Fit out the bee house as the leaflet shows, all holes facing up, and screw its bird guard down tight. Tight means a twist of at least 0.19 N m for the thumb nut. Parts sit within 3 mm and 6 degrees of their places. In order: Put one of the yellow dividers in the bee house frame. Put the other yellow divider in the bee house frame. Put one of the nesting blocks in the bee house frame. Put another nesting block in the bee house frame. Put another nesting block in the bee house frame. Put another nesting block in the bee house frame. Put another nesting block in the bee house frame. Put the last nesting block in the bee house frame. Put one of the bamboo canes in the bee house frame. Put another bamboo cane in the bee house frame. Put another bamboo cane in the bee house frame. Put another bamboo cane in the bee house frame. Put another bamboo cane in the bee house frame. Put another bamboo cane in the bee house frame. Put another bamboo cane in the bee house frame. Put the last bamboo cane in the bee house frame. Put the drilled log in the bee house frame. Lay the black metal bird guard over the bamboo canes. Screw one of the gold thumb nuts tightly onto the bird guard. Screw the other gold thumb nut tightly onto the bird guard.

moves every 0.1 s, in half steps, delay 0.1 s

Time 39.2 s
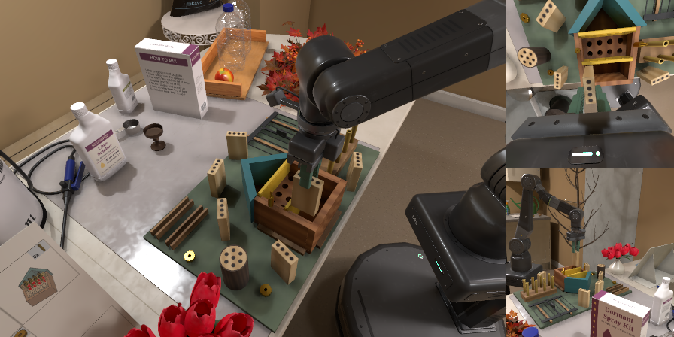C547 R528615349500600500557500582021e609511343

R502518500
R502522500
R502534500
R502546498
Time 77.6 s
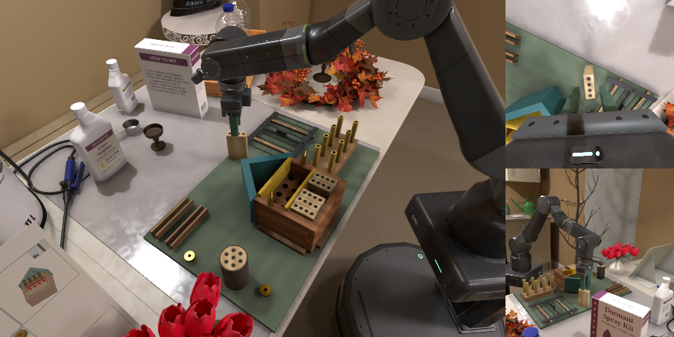C547 R489638417500600500508500600037e562540373

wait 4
R502496496
hold
hold
hold
R502508498
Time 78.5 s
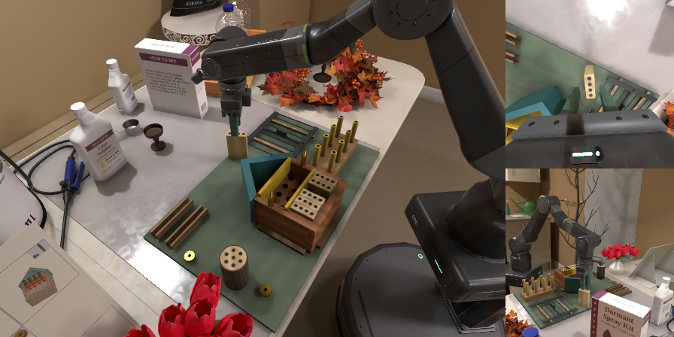C547 R489638416500600500508500600037e562540373

R504518498500502500500
R504524498
R502520498
R502512498
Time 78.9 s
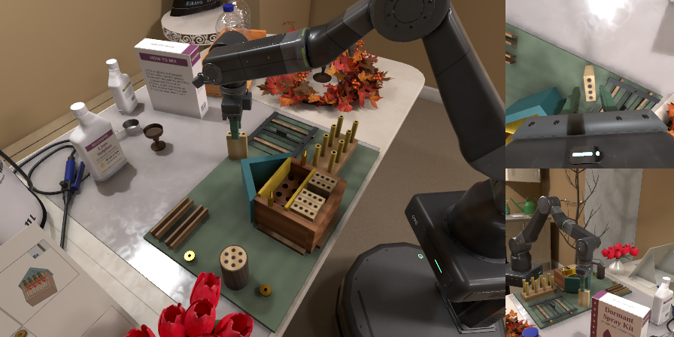C547 R490642416500600500509500600037e560542374

hold
hold
R502498498500500500464
hold
hold
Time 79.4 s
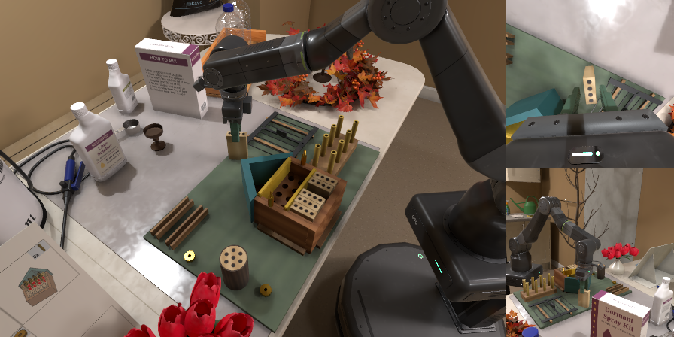C547 R490643416500600500509500600037e560542374

hold
hold
hold
R502496498
R502486500
